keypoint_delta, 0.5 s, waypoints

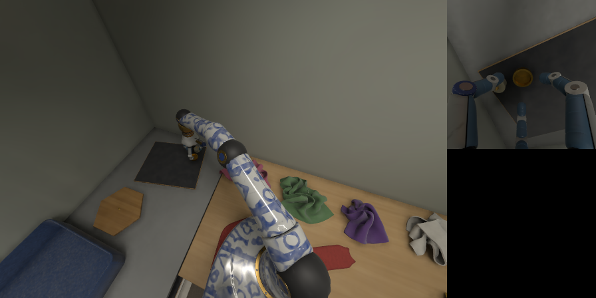R -175 696 525, 0 100 -1, -88 0 -48, 67, tips 0 -41 147, 36 21 146, -36 21 146. Base. Head 20 52. Camera 1607, 0 79 61, 100 0 0

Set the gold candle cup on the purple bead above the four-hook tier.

R496523499505500503496500499t500500500i500500500m500500500 B500500500
